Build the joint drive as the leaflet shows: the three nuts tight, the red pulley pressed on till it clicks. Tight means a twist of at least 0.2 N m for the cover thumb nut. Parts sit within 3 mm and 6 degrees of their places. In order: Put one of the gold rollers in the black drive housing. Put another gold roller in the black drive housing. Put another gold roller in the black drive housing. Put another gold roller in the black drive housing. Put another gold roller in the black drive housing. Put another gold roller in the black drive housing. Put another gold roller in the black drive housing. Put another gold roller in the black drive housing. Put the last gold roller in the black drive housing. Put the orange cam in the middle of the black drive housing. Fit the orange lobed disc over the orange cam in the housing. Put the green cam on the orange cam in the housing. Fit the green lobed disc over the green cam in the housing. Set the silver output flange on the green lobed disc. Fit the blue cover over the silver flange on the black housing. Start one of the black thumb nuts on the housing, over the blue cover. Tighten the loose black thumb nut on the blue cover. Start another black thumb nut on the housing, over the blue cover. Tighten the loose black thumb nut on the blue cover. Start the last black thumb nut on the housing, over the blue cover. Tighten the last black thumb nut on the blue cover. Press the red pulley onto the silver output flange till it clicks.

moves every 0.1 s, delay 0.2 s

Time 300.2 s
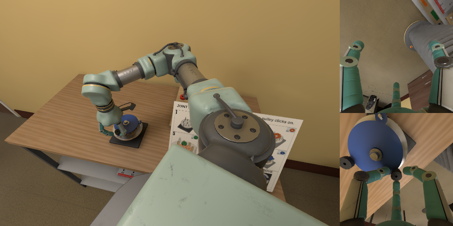C549 R446632338500600500504500400034t500475646i522512646m479513646e510563366 L397561208500600500552500585142t500582647i571459647m429459647e393532144 E442548

hold
R501499499500500500500
hold
Rt500504500i496498500m504498500
R501499500500502500500
Rt500504500i496498500m504497500
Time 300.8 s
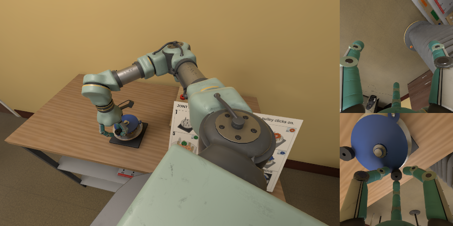C549 R446632338500600500511500401032t500476646i521512646m479512647e510562366 L397561208500600500552500585142t500582647i571459647m429459647e393532144 E442548

R501499500500503500500t500504500i496498500m504497500
R501499500500503500500t500504500i496498500m504497500
R501499500500504500500t500504500i500499500m501500500
R501499500500506500500t500499500i499499499m502499499
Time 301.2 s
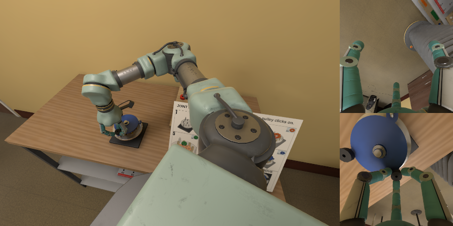C549 R446632338500600500507500400023t500481646i517510647m483510647e510562366 L397561208500600500552500585142t500582647i571459647m429459647e393532144 E442548

R501499499500510500500t500505497i491495495m509494495
R501499499500516500500t500511494i483491491m516490491
R501498500500523500500t500515493i479489489m520487488
R502498500500529500500
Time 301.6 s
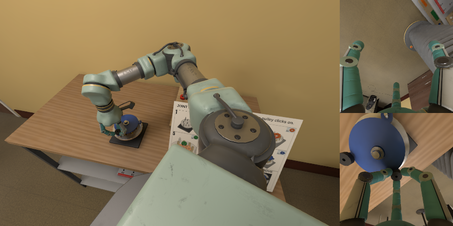C549 R446632338500600500495500400020t500482646i516508646m485510646e510563366 L397561208500600500552500585142t500582647i571459647m429459647e393532144 E442548

R502498500500532501500i480492489m517486489
R502498500501533501500i479493489m515484489
R503498499500533500500i477495489m513483490
R503498499500533500500i476497489m512482490
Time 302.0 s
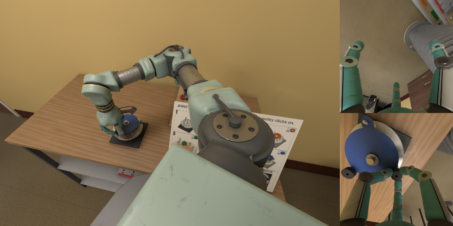C549 R446632338499600500458500409019t500483646i519505646m489512646e511566366 L397561208500600500552500585142t500582647i571459647m429459647e393532144 E442548

R503498498499534500500i475499488m511482490
R501498499500527500500i476500489m512480489e498504499
R501498500500516500500i477502490m512478489
R500498500i477504490m511476488
